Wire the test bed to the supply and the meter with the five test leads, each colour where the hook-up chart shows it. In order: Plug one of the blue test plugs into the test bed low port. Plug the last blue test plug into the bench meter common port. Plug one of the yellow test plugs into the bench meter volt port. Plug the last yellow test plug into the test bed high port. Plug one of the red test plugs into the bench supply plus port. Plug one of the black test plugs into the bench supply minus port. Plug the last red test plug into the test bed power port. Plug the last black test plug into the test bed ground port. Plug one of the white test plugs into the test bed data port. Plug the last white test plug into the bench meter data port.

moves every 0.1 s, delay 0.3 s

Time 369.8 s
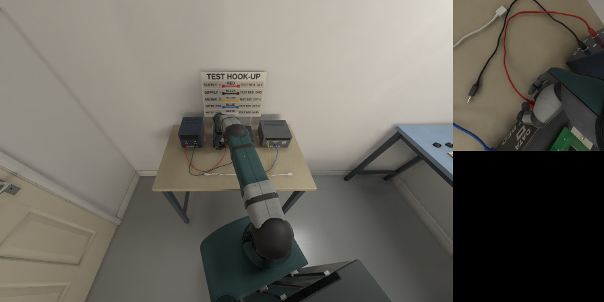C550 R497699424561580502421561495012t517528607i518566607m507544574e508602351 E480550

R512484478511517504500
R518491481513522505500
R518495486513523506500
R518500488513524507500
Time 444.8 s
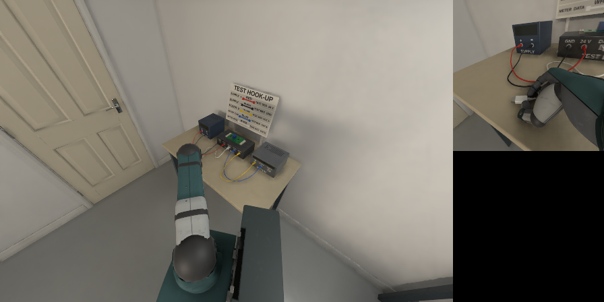C543 R432714453439569539553500585010t518529607i518563608m507545563e461609357 E422543

R499499500t499499500m500500507
R498494500499500500500i499501500m500500507
R496491501499499499500t500503499i501495499m500500503
R493491501498498498500t500507498i501491498m500500497
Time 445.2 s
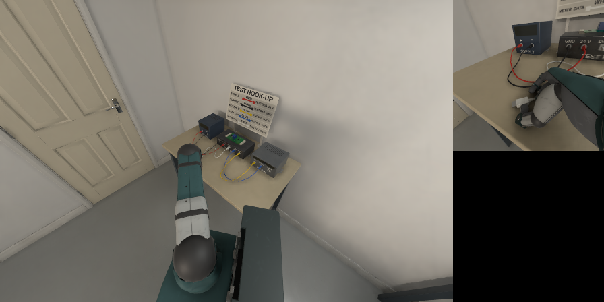C543 R432714453439569539553500585020t517523607i517573608m507544570e461609357 E422543

R493495500498497497500t500501500i500499500m499500500
R496497500t500502500i500499500m499500500
Rt500498501i499502501m500500502
Ri500500501
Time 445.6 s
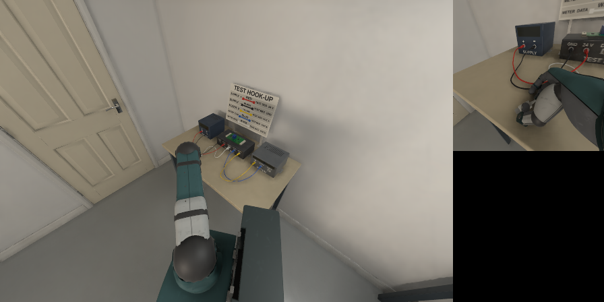C543 R430711453440572535551501586012t517528606i517567606m506543572e461606356 E422543

hold
Rt500499500
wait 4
R499500500
hold
hold
R500499500499497495500t500501500i500499500
R500498500499492489500
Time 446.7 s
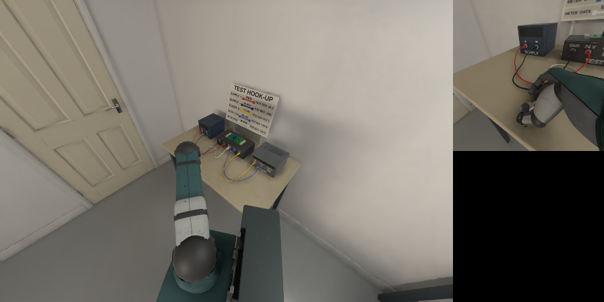C543 R429711453440572535550500586015t517526606i517568608m506543574e460605356 E422543

R500497501498488484500
R500496501498485480500
R500495500498483479500
R500496499497482479500
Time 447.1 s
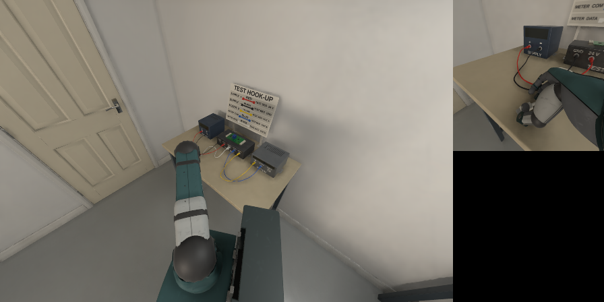C543 R430710453446579529543496590014t517526606i517568608m506543574e460605356 E422543

R499497500497481479500
R499498500498481480500
R499499499498480480500
R499500499497480481500
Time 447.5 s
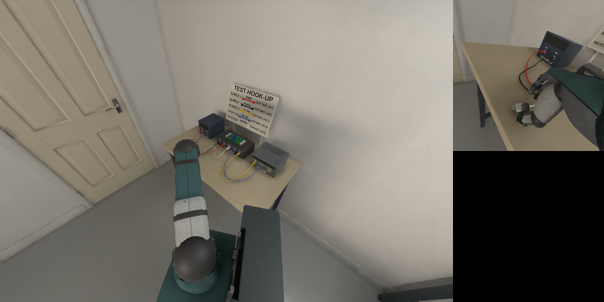C543 R431709453468594515516490598014t517526606i517567608m506543574e460602355 E422543

R499500499497480482500
R499500499498481484500
R499501499498485488500
R500501500498490492500
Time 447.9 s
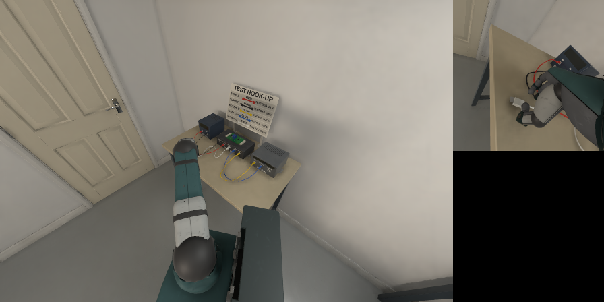C543 R431709452494600505483494598014t517526606i517567608m506543574e459603355 E422543

R500500500499495496500
hold
hold
hold
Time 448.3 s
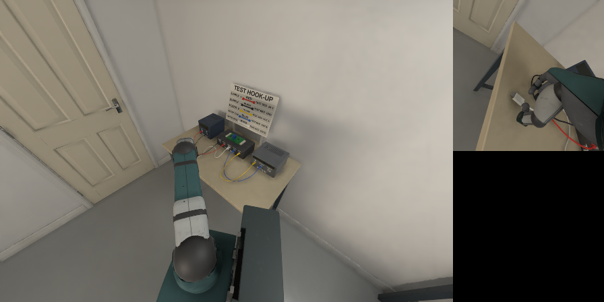C543 R432710452510600503463501593014t517526606i517567608m506543574e458605355 E422543

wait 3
R498505499i500498499
R496511498501499500500t501503499i501496499m500500497
R497512498t500501500i500499500m500500501
R499509498t500503499i500497499m500500499
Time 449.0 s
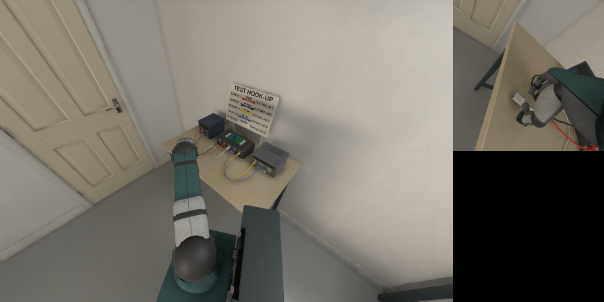C543 R432710452510599503463501593014t517526606i517567608m506543574e458605356 E422543

R499505499t500500501i500501500m500500502
hold
hold
Rt500499500
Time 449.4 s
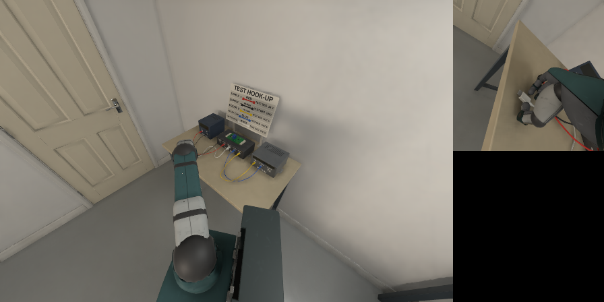C543 R431714451510599504462500593010t517529606i518564607m506543573e457608356 E422543

hold
R501500500
hold
R500501500
Rt500505500i500496501
R500501499
Ri500496501
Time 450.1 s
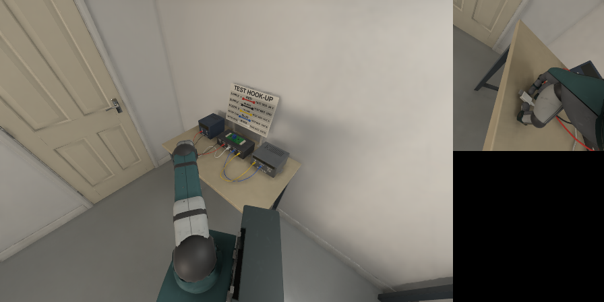C543 R431714451510599504462500593012t517528607i518566607m506543574e457608356 E422543

Ri500495500
Rt500502500
Rt500498499i500499499
Rt501500498i501498499m500500498
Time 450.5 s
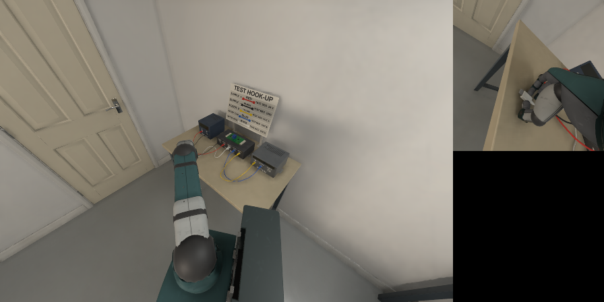C543 R431714451510599504462500593005t517532607i518561608m506543574e457608356 E422543

Rt501501498m500500497
Rt500503499i500498500m500500497
Ri500498500m500500497
Rt500502500m500500497
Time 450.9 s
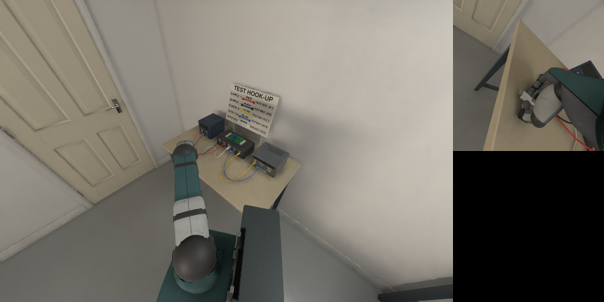C543 R431715451510599504462500593005t518532605i519560607m506543573e457608356 E422543

Ri500497499m500500497
Rm500500497
Rt500502499m500500497
R500500501499502501500
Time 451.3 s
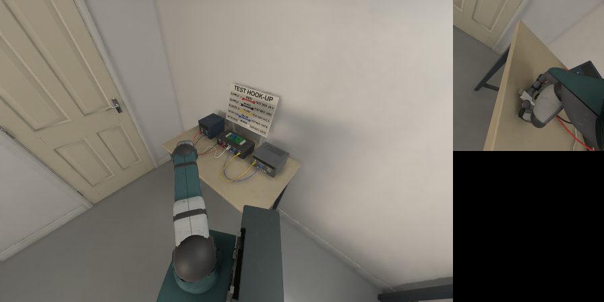C543 R431714451510599504462500593004t518533606i518560607m506543569e457608356 E422543

R500500501498506504500
R501500502497510507500
R501500501497513508500
R501500501498515510500
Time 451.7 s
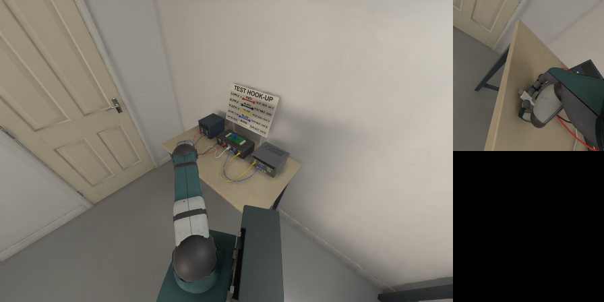C543 R430714451508600503464500593004t518533606i518560607m506543566e457608356 E422543

R501500501498517512500
R501501501499517513500
R501501501500517513500
R500500501500517514500
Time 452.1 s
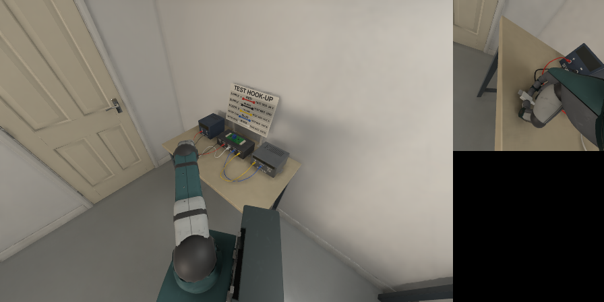C543 R430714451494600499484500599004t518533606i518560608m506543566e458609356 E422543

R500501501501517515500
R500501501503517515500
R501501501503516515500
R501501501504515515500
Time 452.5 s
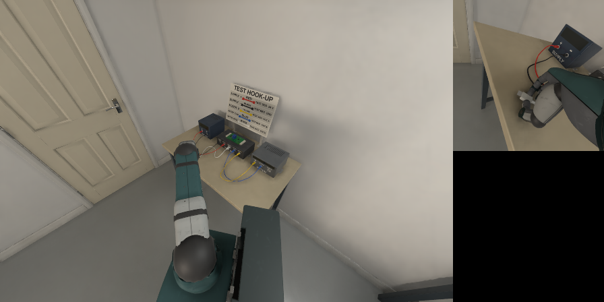C543 R429714452471596504514500599004t518533606i518560608m506543566e459607356 E422543

R500501501505514516500
R500501500507513515500
R500501500507511515500
R500501500507510514500
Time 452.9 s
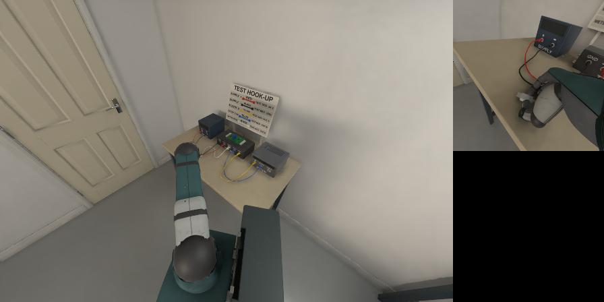C543 R429714453454587516534500594004t518533606i518560608m506543566e460607356 E422543

R500501500507508512500
R500501500505505509500
R500501500504503506500
hold
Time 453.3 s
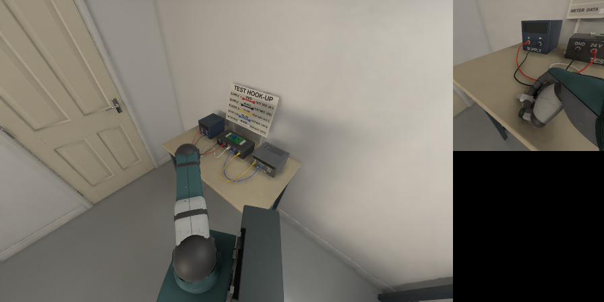C543 R428714454441573533549500587004t518533606i518560608m506543566e460608356 E422543

hold
Rt500501500m500501500
Rm500501501
hold
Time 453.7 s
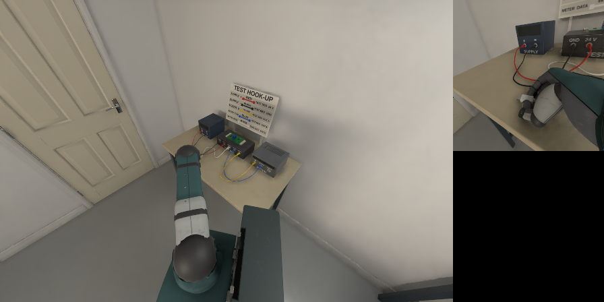C543 R428714454437567539553500585004t518533606i518560608m506543566e460611357 E422543

hold
Rt500503499i501496498m500500501
Rt500505498i501493497m500500499
Rt500506497m500500498
Ri501492496m500500497
hold
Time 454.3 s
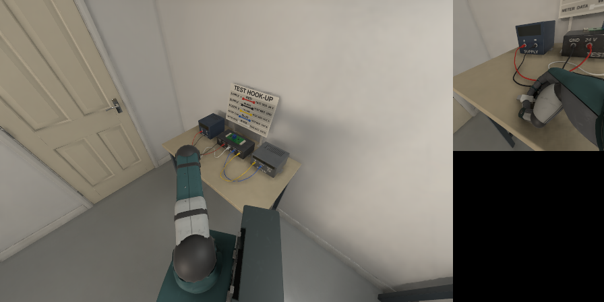C543 R428714454437567539553500585004t518533606i518560608m506544567e460610357 E422543

Rm500501498
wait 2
R499491500
R501482498
R511481491500502500500
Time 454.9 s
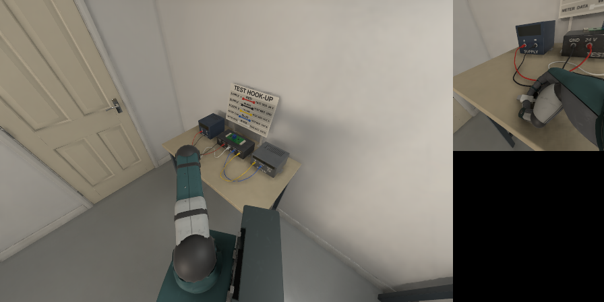C543 R428714454437567539552500585005t518533606i518560608m506545563e460610357 E422543

R522485484500503500500
R529489478500504500500t501507497i502492496
R532493475500505500500t501509496i502490495
R535494473500505500500t501511495i502489494
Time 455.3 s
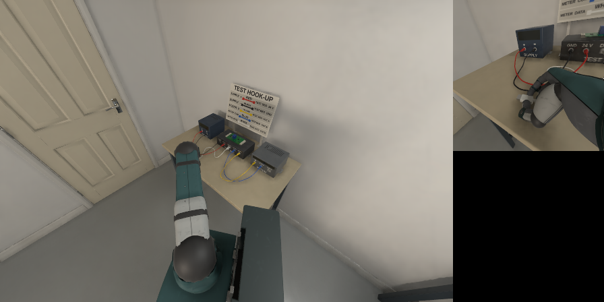C543 R430708452437567540553500585005t517533606i518560608m506545563e461604356 E422543

R537493472500506500500t501512494i502487493
R541490473500507500500t501514493i503486492
R544486475500507500500t501515492i503485491
R547484476500508500500
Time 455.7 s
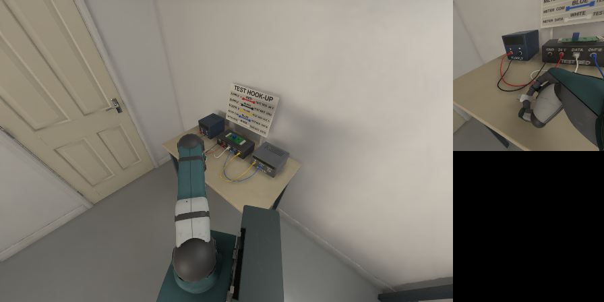C543 R447704440441567545560500580005t518533606i518559608m506545563e468591354 E422543

R550483476500509500500
R553483477500510500500
R556485479500511500500
R558489482500512500500
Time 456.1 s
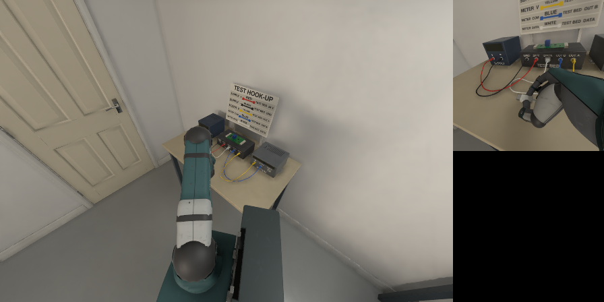C543 R464699431445567551568500574004t518533607i520559608m506545563e476584351 E422543

R560493484500512500500
R560497486500512500500
R559500487500512500500
R558503488500511499500
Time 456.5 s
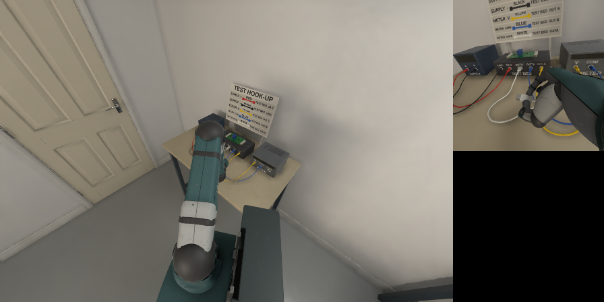C543 R487692422454566559579500562004t518533607i520559608m506545563e487576346 E422543

R555503488500511499500
R543502491500509500500
R529500494500506500500
R516500497
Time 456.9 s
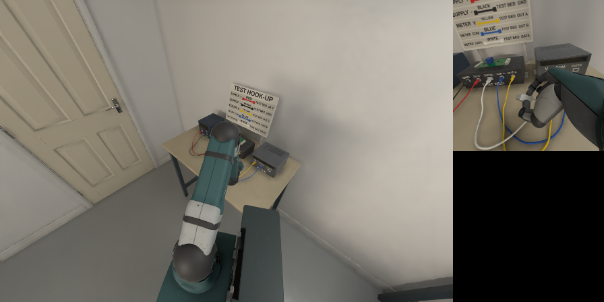C543 R513692416465567566588500547004t518533607i520559608m506545563e500575343 E422543

hold
R502500499
hold
hold
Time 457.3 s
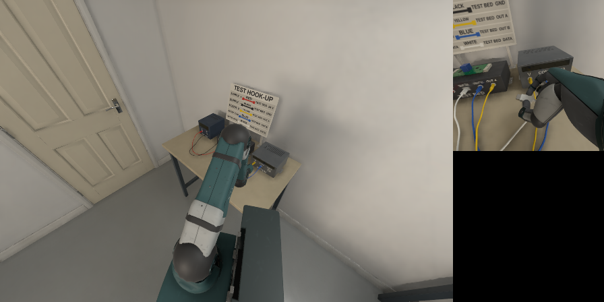C543 R526693414471566569592500539004t518533607i520559608m506545563e506576341 E422543

hold
Rt502515492 B501500499
B505500495
B512500490
B519500481
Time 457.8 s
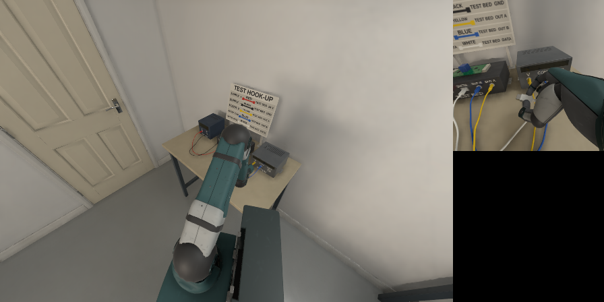C543 R526693413471567569592500539004t518533607i520559608m506545563e506576341 E422543

B524499472
B530499464
R501500499500500500500 B535498460
R500500500 B541497455
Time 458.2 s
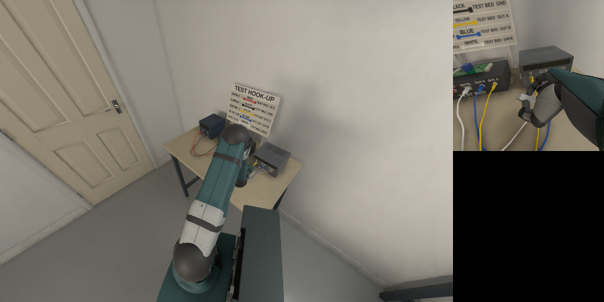C543 R526693413471567569592500539004t518533607i520559608m506545563e506576341 E422543

B546497451
B551496450
B555495446
R500500500 B559495445
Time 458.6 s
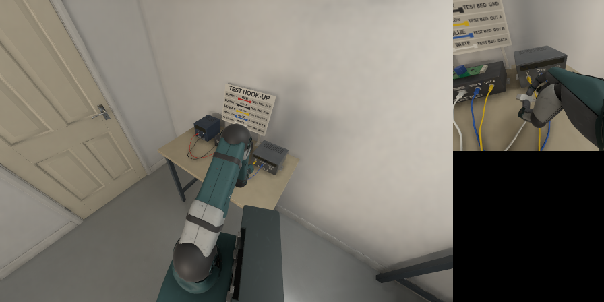C543 R527693413471567569592500539004t518533607i520559608m506545563e508576341 E422543

B562495445
R500500500 B565495444
B568494442
B571494441
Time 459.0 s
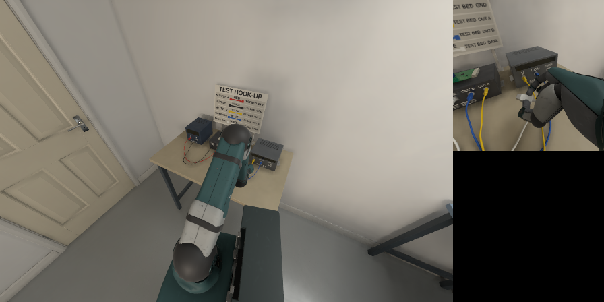C543 R527693413471567569592499539004t518533607i520559608m506545563e506576341 E422543

B572494443
B572495443
B573495442
B573494440
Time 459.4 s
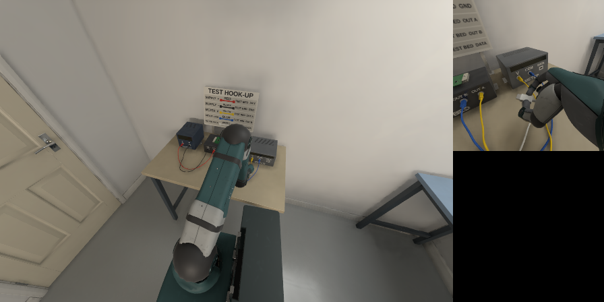C543 R527693413471567569592499539004t518533607i520559608m506545563e507576341 E422543

B572494440
B571495444
B569495446
B567495446
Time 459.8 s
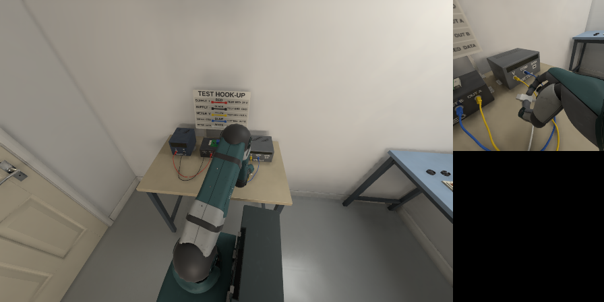C543 R527693413472567569592499539004t518533607i520559608m506545563e507576341 E422543

B565496449
B562496453
B558497454
B554497459
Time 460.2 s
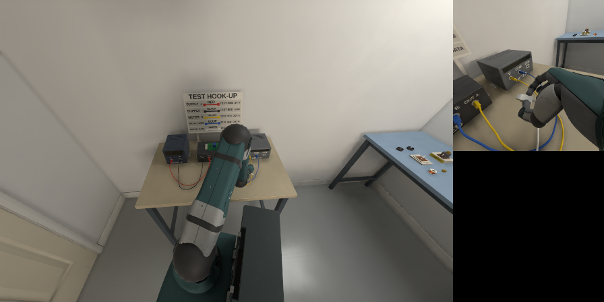C543 R527693413472567569592499539004t518533607i520559608m506545563e509576341 E422543

B549498463
Rt503515492 B545498467
R500500500 B540499471
B535499475
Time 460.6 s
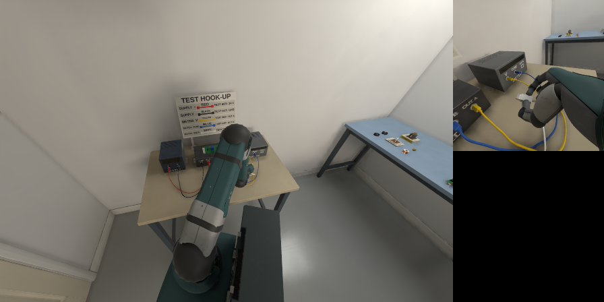C543 R527693413472567569592499539004t518533607i520559608m506545563e507576341 E422543

R500500500 B529499479
B523499484
R500500500 B517500491
B511500495
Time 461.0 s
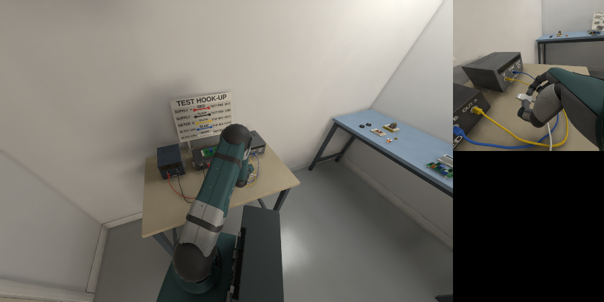C543 R527693413472567569592499539004t519533607i520559608m506545563e507576341 E422543

B506500497
hold
hold
hold
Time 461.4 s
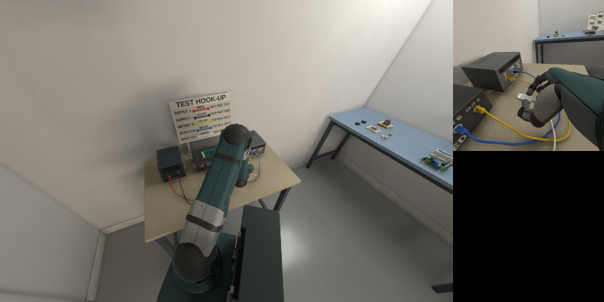C543 R527693413471567569592499539004t519533607i520559608m506545563e507576341 E422543

hold
hold
hold
hold
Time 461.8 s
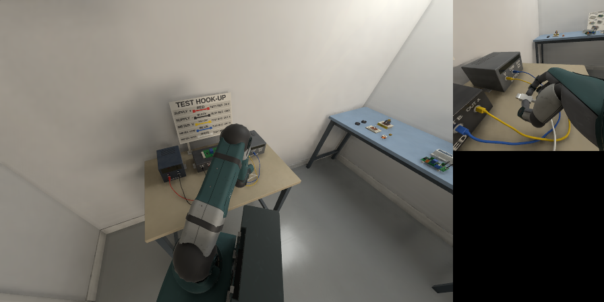C543 R526693413471567569592500539004t519533607i520559608m506545563e506576341 E422543

hold
hold
B500500494
B500500479
R501500500 B500500461
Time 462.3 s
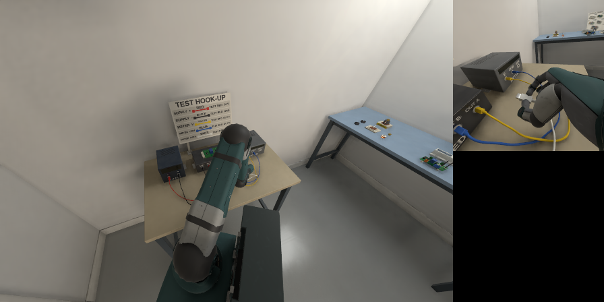C543 R526693413471567569592500539004t519533607i520559608m506545563e506576341 E422543

B500500447
B500500439
R500500499 B500500439
B500500446
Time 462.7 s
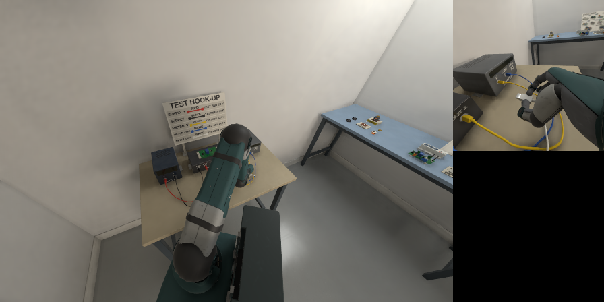C543 R527693413472567569592499539004t520533607i520559608m506545563e508576341 E422543

B500500459
B499500476
hold
R499500501
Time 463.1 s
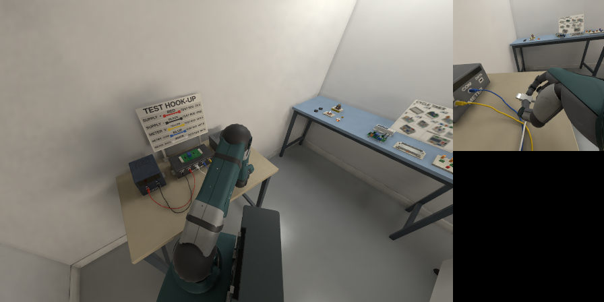C543 R527693413472567569592499539004t520533607i520559608m506545563e507576341 E422543

hold
hold
hold
R498497512499498500500
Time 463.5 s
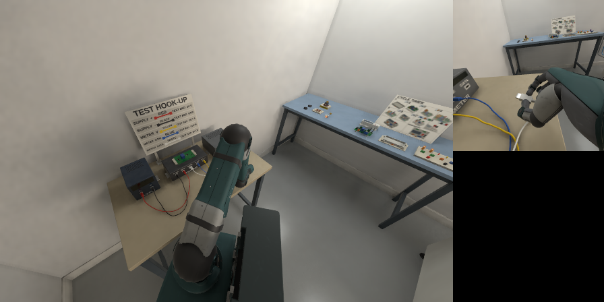C543 R526693413471567569592500539004t520533607i520559608m506545563e506576341 E422543

R496495526497496499500
R494493540495495499500
R493492549494494499500
R492493555494493499500
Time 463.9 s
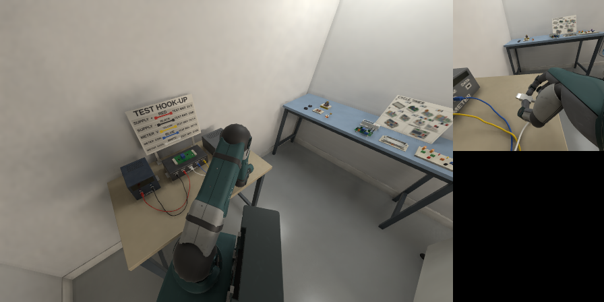C543 R526692416471567568592500540004t520533607i520559608m506545563e506576342 E422543

R492496556493493498500
R492501556493493498500
R492508555494493498500
R492516551495494498500
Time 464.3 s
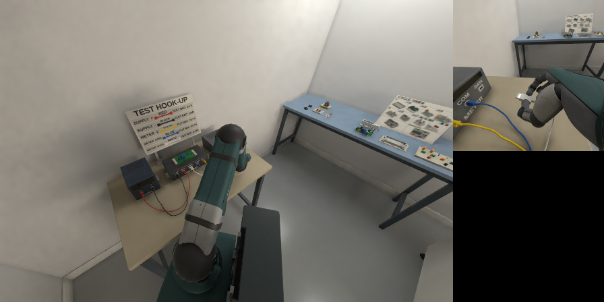C543 R523690436466573560588502548004t520533607i520559608m506545563e502578345 E422543

R491521545496495499500
R490521535497496500500
R490519525
R491516518500499500500
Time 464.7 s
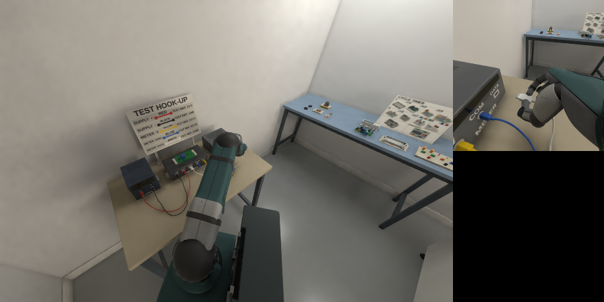C543 R518695462462580547582505557004t520533607i520558608m506545563e499599354 E422543

R493513513500499500500
R496507507
R499502502501500500500
hold
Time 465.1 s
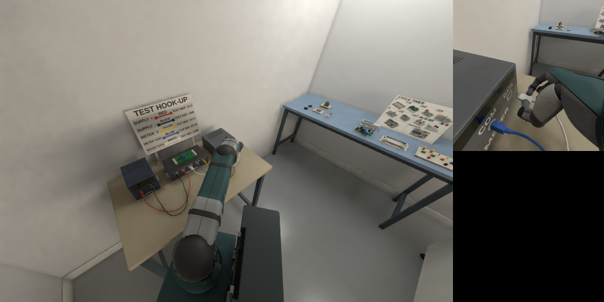C543 R514702471460581544580507560004t520533607i520559608m506545563e497611357 E422543

R500500499
hold
hold
hold
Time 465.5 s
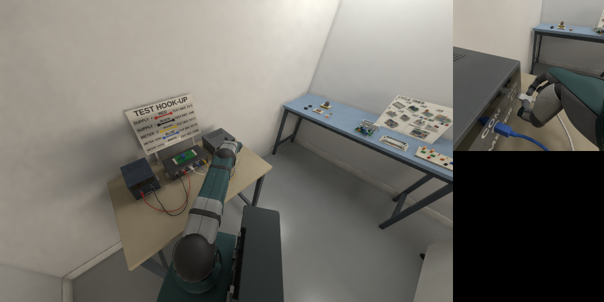C543 R513704473460580544579507560004t520532607i520559608m506545563e497615357 E422543

hold
R501500500
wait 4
R499499501
R498498501
R498499501
R498500502
